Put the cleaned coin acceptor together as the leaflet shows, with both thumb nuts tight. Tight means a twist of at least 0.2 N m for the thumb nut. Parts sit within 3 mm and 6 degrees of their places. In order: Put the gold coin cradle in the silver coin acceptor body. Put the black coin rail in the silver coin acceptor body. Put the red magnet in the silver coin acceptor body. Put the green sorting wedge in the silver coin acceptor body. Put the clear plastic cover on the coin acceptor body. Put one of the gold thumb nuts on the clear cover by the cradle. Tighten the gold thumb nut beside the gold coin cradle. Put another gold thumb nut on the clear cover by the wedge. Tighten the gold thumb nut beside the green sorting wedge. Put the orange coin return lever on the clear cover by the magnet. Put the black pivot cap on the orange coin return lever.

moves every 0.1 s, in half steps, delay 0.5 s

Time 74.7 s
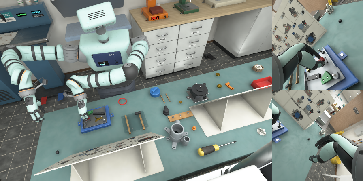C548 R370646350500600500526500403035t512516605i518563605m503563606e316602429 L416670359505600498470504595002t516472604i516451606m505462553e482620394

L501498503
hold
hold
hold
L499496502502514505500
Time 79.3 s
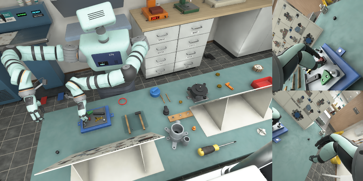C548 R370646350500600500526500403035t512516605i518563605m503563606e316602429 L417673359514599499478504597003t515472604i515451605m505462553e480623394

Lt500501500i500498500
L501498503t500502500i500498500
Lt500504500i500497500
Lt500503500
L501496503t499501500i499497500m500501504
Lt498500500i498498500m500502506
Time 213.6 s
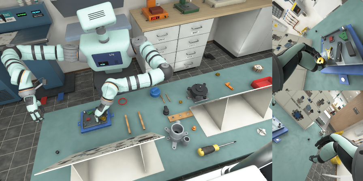C548 R370646350500600500526500403035t512516605i518563605m503563606e316601429 L441669356500600500570499571017t514478604i518448605m503449605e527628398

Lt499463481
hold
Lt499472488i499519491m501508496
Lt499489497i500507498m501503499
Lt500501500i500499500m500499500
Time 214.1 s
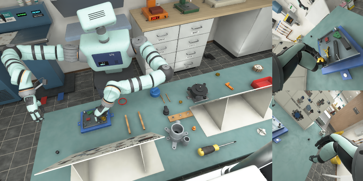C548 R370646350500600500526500403035t512516605i518563605m503563606e316601429 L441669356500600500582500557015t518477604i517449605m502451604e528630398

Lt500501500i500499500
Lt500501500i500498500m500498500
Lt500501500i500498500m500498500
Lt499504500i500495500m500492500
Lt497509500i500490500m500488500
Lt496506500m501489500
Lt496502500
hold
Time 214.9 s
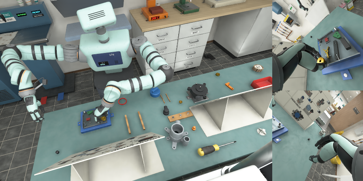C548 R370646350500600500526500403035t512516605i518563605m503563606e316601429 L441669356500600500582500557021t518481604i518446605m502448605e528630398

hold
hold
hold
L504498501500488500500
L504498501500476500500
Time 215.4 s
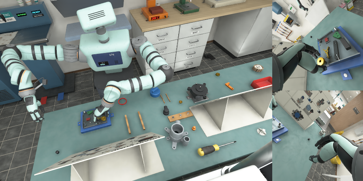C548 R370646350500600500526500403035t512516605i518563605m503563606e316601429 L441669356500600500582500557038t513487604i518436605m503435605e528630398

L504498501500468500500
L504498501498466499500
L504498501498464499500
L503498503500464500500
L503498503500470500500
L503496503500478500500
L503496503500486500500
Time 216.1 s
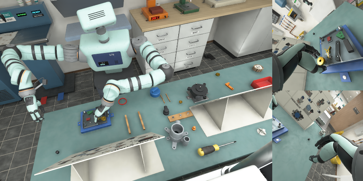C548 R370646350500600500526500403035t512516605i518563605m503563606e316601429 L441669356500600500570500572038t513486604i518436605m503435605e527627398

hold
hold
Lt500497500i500503500m500502500
Lt500494500i500505500m500504500
Li500505500
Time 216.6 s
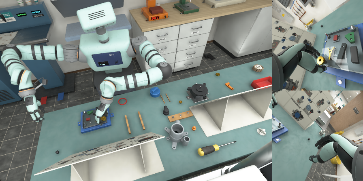C548 R370646350500600500526500403035t512516605i518563605m503563606e316601429 L441669356500600500548500588038t513486604i518436605m503435605e525624397

Lt499495500i500505500m500504500
Lt499496500i500505500m500504500
Lt500496500i500505500m500504500
Lt500498500i500505500m500504500
Lt500501500i500501500m500504501
L501496503500502500500m500504501
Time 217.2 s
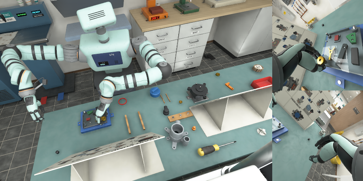C548 R370646350500600500526500403035t512516605i518563605m503563606e316601429 L441669356500600500547500588026t513480605i518442605m503440605e525624397

L501496503500512500500m500505500
L499496504500524500500m500506500
L499496504500530500500m500506500
L498498506500534500500t501493499i500505499m500502499
L498498506500536500500t502479494i499513496m501505497
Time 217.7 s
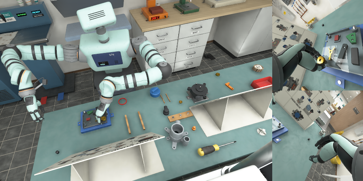C548 R370646350500600500526500403035t512516605i518563605m503563606e316601429 L441669356500600500547500588022t513480605i518445606m503446606e525624397

R501496503 L498498506499536502500t503466486i499521491m501510494
L495498507499536502500t504460479i499526487m501514492
L495496507500534500500
L495496509502522501500t506462480i498527487m501512494
hold
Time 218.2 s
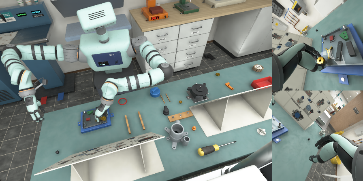C548 R370646350500600500526500403035t512516605i518563605m503563606e316601429 L441669356501600500570499571018t514479605i518446605m503450605e527627398

L495496509500502500500m502510495
hold
Lt503470487i499522491m501507496
Lt500489497i499508498m500503499
Lt500501500i501500500m499500500
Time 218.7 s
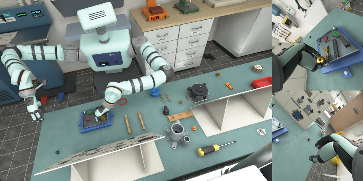C548 R371646349500600500526500403035t512516605i518563605m503563606e316601429 L441669356500600500584500554013t513476604i518446605m502454604e528630398

Lt500501500i502499500m500499500
Lt500501500i501498500m500499499
Lt501501500i501498500m500499499
Lt501503499i501495500m500494499
Lt502508500i500490500m500486500
Lt502510500i500489500m502483500
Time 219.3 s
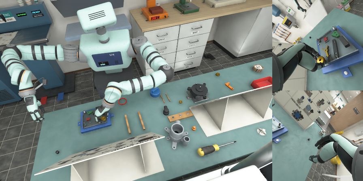C548 R370646350500600500526500403035t512516605i518563605m503563606e316601429 L441669356500600500585500553018t512478604i517445605m501451605e528630398

Lt501506500i500494500m502489501
Lt500502500
Lm501500500
hold
Lt500499500
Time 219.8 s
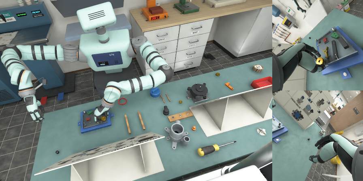C548 R370646350500600500526500403035t512516605i518563605m503563606e316601429 L440669357500600500585500553034t513485604i518437606m501440605e528630398

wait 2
L501490503500508500500
L501484503500516500500
L503482503500524500500
L504478501500528500500
L504476501499532502500
L501472503499534502500
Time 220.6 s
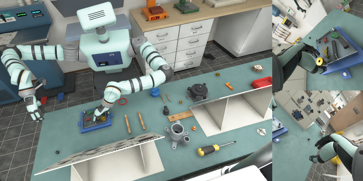C548 R370646350500600500526500403035t512516605i518563605m503563606e316601429 L440669357500600500586500551042t513488604i518433605m503433605e527630398

L501472503500536500500
L501472503500536500500
L504470501500534500500
L505472504500532500500
L505482504500520500500e479518495
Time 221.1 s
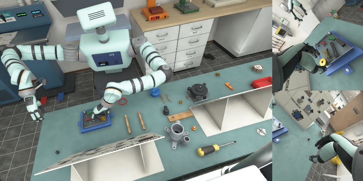C548 R370646350500600500526500403035t512516605i518563605m503563606e316601429 L441664356500600500596500529042t513488604i518433605m503433605e526630397

L503492503e478544496
Lm500499500e473556497
Le471558498
L513490507500504500500t500501500i500499500e483540500
L531478515501512498500
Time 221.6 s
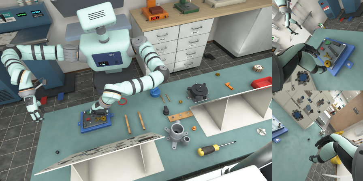C548 R370646350500600500526500403035t512516605i518563605m503563606e316601429 L441657357500600500600500497042t513488604i518433605m503433605e521631396

L553476525499504497500
L572484532500484500500
L582492537500470500500
L582494537500466500500
L580494537502464501500e580504549
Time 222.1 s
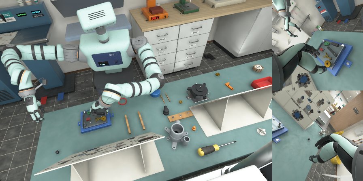C548 R370646350500600500526500403035t512516605i518563605m503563606e316602429 L443656357500600500600500494043t513488604i518433605m503432605e518641396

L580494537503464499500
L580496537503464499500
L582496537502464501500
L585496536502464501500
L585496536503464499500e563484580
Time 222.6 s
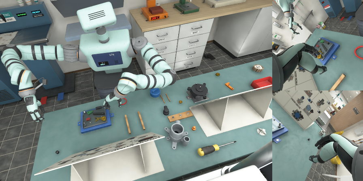C548 R370646350500600500526500403035t512516605i518563605m503563606e316601429 L463653366500600499599500514044t513489604i518432605m503432605e541642407

L585494536503466499500e555490583
L587492537502466501500
L589494538502464501500e548472600
L589496536501464498500
L589496536501464498500e530460606
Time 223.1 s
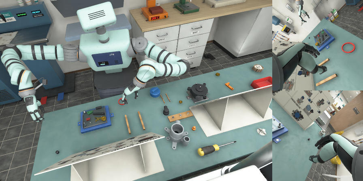C548 R370646350500600500526500403035t512516605i518563605m503563606e316601429 L485652376500600499588500547044t513489604i518432605m503432605e561638427

Re501502496 L585496541503464499500
L584498544502466501500e509516588
L590494546501468498500
L593500548501468498500
L592500547503468499500
